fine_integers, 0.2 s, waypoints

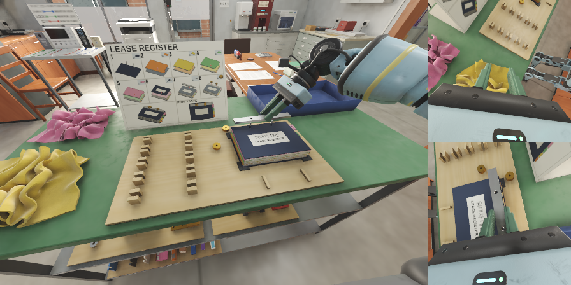R 623 -232 95, -5 61 -79, 100 7 -1, 21. L 476 397 222, 21 -57 -79, -93 -36 1, 36. Base. Head -7 44. Camera 233 -9 365, 71 -8 -70, -11 -99 0
62297,-23229,9531,-17669,-18938,-6005,2105,47650,39737,22228,21998,-15037,7405,3635,0,0,0,-1139,7701

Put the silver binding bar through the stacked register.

62199,-23222,9255,-17681,-18847,-6026,0,47644,39740,22231,21998,-15037,7407,3635,-8,-20,-2,-1132,7700
